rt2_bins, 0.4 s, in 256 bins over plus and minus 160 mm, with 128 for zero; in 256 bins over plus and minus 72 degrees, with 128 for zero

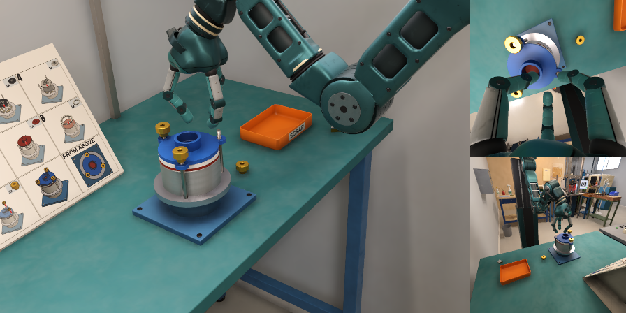R 538 52 1049, 0 -1 -100, -79 -62 0, 39, tips 0 -27 152, 25 14 152, -24 14 152. Base. Camera -68 735 1494, 54 -67 -51, -80 -59 -6

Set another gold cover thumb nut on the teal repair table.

0 120 184 122 128 128 137 189 128 128 128 128 128 128 128 128 128 128 128 128
